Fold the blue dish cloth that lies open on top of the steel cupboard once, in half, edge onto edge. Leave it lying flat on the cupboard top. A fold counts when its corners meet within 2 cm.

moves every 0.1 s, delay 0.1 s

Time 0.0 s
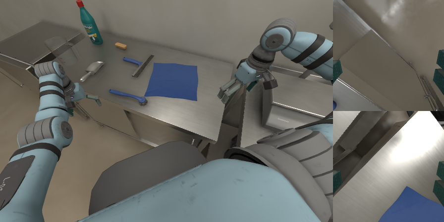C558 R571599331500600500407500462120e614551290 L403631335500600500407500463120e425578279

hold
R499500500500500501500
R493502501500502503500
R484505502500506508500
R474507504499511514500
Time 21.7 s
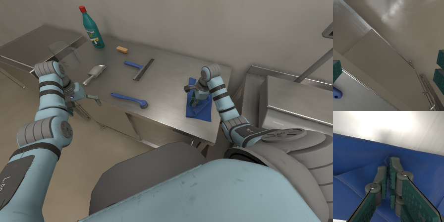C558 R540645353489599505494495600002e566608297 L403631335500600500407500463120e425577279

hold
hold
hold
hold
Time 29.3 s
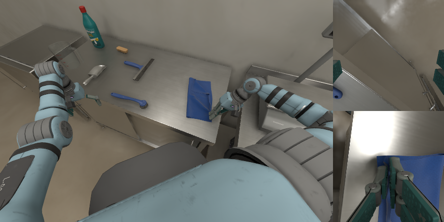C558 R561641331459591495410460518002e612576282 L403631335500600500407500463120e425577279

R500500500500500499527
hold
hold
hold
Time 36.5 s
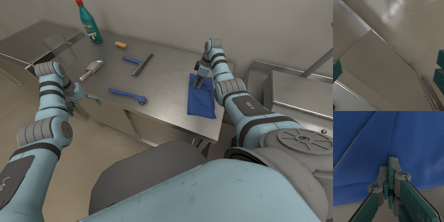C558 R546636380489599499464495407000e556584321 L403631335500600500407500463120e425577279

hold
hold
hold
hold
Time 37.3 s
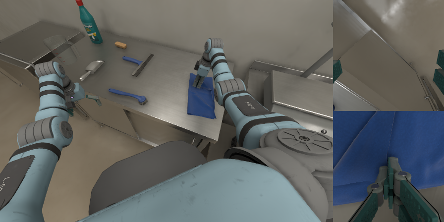C558 R546634380489599498461494408000e556583321 L403631335500600500407500463120e425577279

R503485503499510500500
R506485504499510500500
R505491502499506500500
R502497501
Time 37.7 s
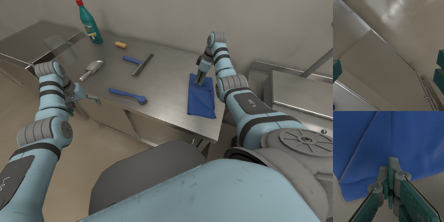C558 R548629381489599498450493414000e557580322 L403631335500600500407500463120e425577279

hold
hold
R500500499500500500528
hold
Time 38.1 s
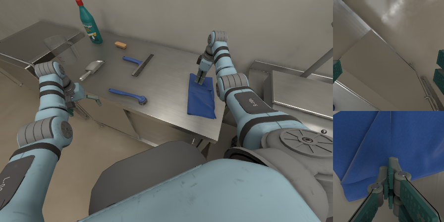C558 R548629381489599498450493414000e556580322 L403631335500600500407500463120e425577279

R500500500
hold
hold
hold
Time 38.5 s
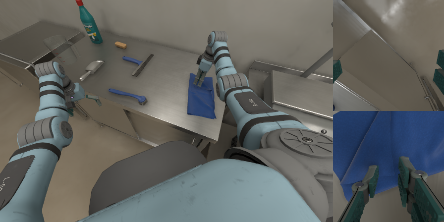C558 R548629381489599498450493414028e556580322 L403631335500600500407500463120e425577279

hold
hold
R497504501501493499500
R495509501502488499500
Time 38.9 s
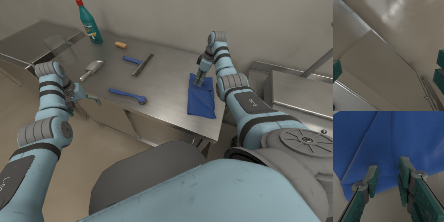C558 R547630381489599498454494412028e556580323 L403631335500600500407500463120e425577279

R496512501501491500500
R498513501501497500500
R500509500
R501506499
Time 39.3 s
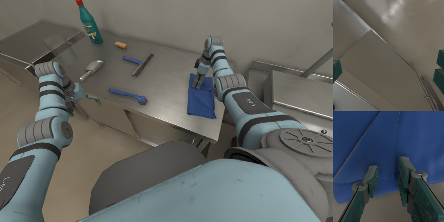C558 R546635382490599499461495408028e555580322 L403631335500600500407500463120e425577279

hold
hold
R500501500
hold
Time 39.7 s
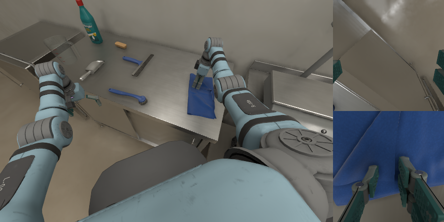C558 R547635382490599499460495408028e555581322 L403631335500600500407500463120e425577279

hold
R500501500500500500490
R500501500500500500490
R500501500499500500490
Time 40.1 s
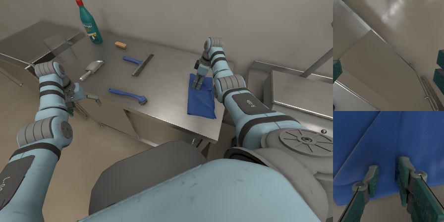C558 R546635382490599499460495408024e555581322 L403631335500600500407500463120e425577279

R500501500499500500491
R500500499500500500491
R500500499500500500495
R501500500
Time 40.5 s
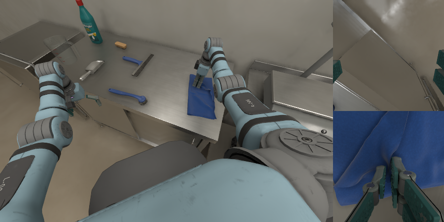C558 R546636381490599499460495408005e555581322 L403631335500600500407500463120e425577279

hold
hold
hold
hold
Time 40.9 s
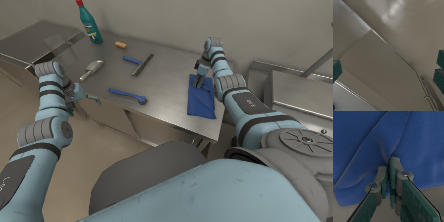C558 R547636382490599499460495408002e555580322 L403631335500600500407500463120e425577279

hold
hold
hold
hold
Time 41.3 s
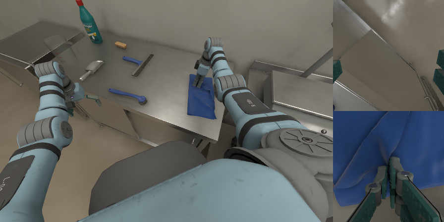C558 R547636382490599499460495408002e555580322 L403631335500600500407500463120e425577279

hold
hold
hold
hold
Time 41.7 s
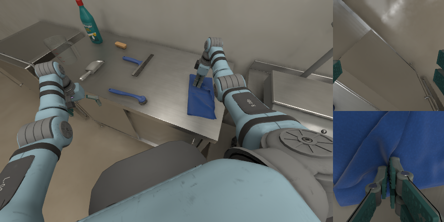C558 R547636382490599499460495408002e555580322 L403631335500600500407500463120e425577279

hold
hold
hold
hold
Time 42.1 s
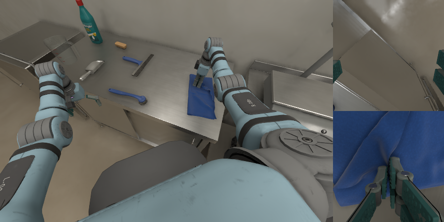C558 R547636382490599499460495408002e555580322 L403631335500600500407500463120e425577279

hold
hold
hold
hold
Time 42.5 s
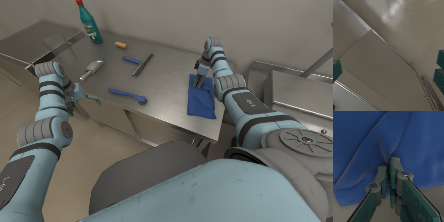C558 R547636382490599499460495408002e555580322 L403631335500600500407500463120e425577279

hold
hold
hold
hold
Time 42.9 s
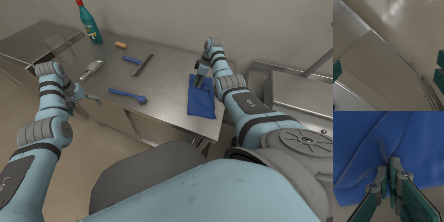C558 R547636382490599499460495408002e555580322 L403631335500600500407500463120e425577279

hold
hold
hold
hold
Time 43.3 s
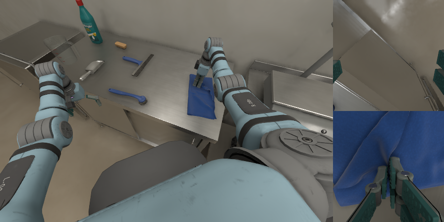C558 R547636382490599499460495408002e555580322 L403631335500600500407500463120e425577279

hold
hold
hold
hold
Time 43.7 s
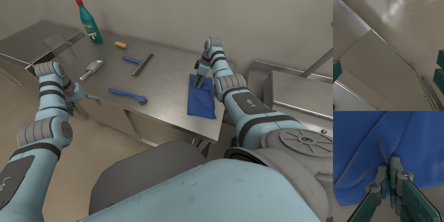C558 R547636382490599499460495408002e555580322 L403631335500600500407500463120e425577279

hold
hold
hold
hold
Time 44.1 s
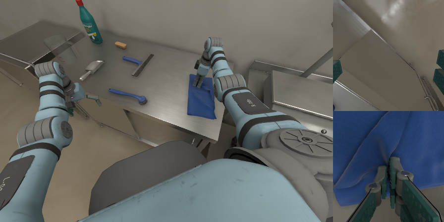C558 R547636382490599499460495408002e555580322 L403631335500600500407500463120e425577279

hold
hold
hold
hold
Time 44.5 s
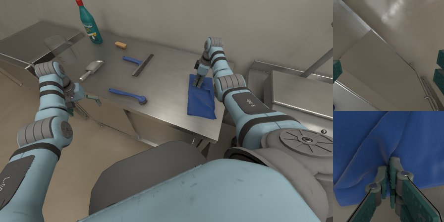C558 R547636382490599499460495408002e555580322 L403631335500600500407500463120e425577279

hold
hold
hold
hold
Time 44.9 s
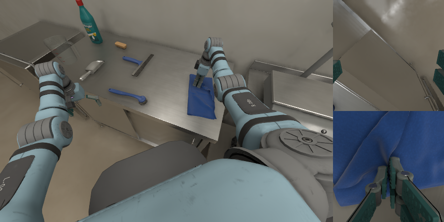C558 R547636382490599499460495408002e555580322 L403631335500600500407500463120e425577279

hold
hold
hold
hold
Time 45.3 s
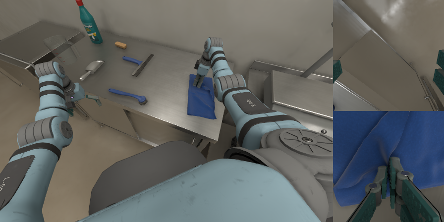C558 R547636382490599499460495408002e555580322 L403631335500600500407500463120e425577279

hold
R501499500
R501494500500504500500
R501489501500508500500
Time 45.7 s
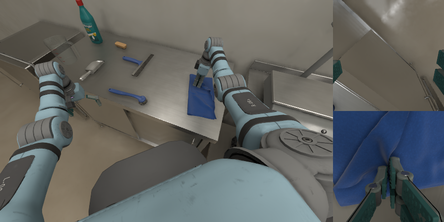C558 R547635382490599499460495409002e555580322 L403631335500600500407500463120e425577279

R503486503499510500500
R505486504499510500500
R504491502499506500500
hold
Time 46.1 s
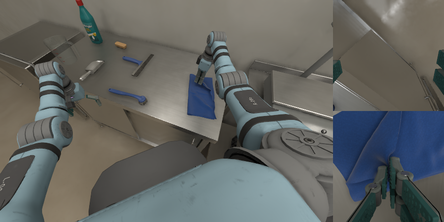C558 R549629383490599499447494416002e555577324 L403631335500600500407500463120e425577279

R500499500
hold
hold
R503497501501507502500
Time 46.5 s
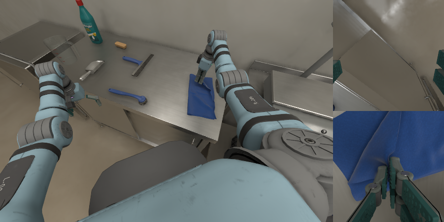C558 R549629383490599499447494416002e555577324 L403631335500600500407500463120e425577279

R506494502502514503500
R509493503502517504500
R510494504502517505500
R512494505502516505500
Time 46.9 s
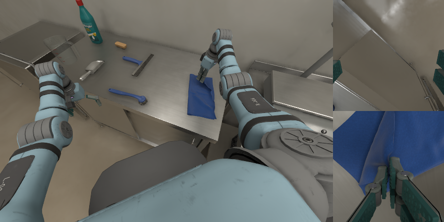C558 R552626385485599505429492430002e560579322 L403631335500600500407500463120e425577279

R513493506502516505500
R516494508501517505500
R517496508501516505500
R518497509502516506500
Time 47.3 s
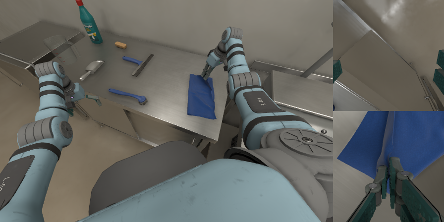C558 R559624388479597511415487450002e566577322 L403631335500600500407500463120e425577279

R519499509502516506500
R518502509501516505500
R517505508501516505500
R515508507502516506500
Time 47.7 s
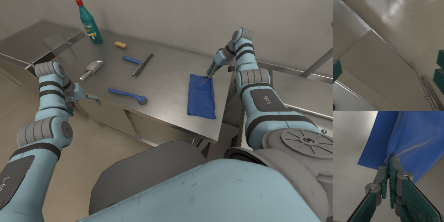C558 R566625392474595518406480471002e570574322 L403631335500600500407500463120e425578279

R512510506502516506500
R510511505501516507500
R507511503501516507500
R504511502500516507500
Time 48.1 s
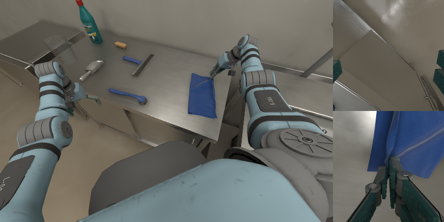C558 R570629394470592526405471492002e573574321 L403631335500600500407500463120e425578279

R503509501499514507500
R502505500500508505500
hold
R500501500
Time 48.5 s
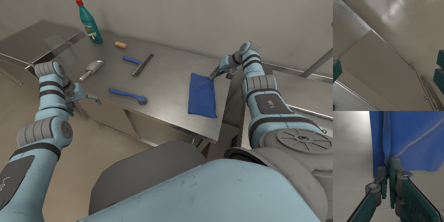C558 R572632394467589530407463507002e576577318 L403631335500600500407500463120e425577279

R500500500500500500500
hold
R500500500500500500528
hold
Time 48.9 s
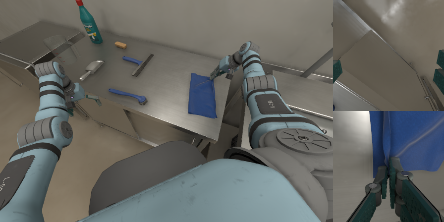C558 R572632394467589530407463507003e576577318 L403631335500600500407500463120e425577279

hold
hold
hold
hold
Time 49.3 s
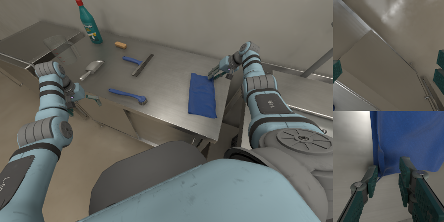C558 R572632394467589530407463507030e576577318 L403631335500600500407500463120e425577279

hold
hold
R500498499
R503489496499500499500
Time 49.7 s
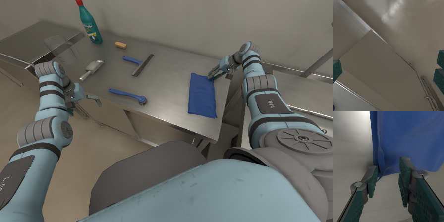C558 R572632394467589530407463507030e576578318 L403631335500600500407500463120e425577279

R507478492
R509469485499500499500
R507468479498500499500
R504479484
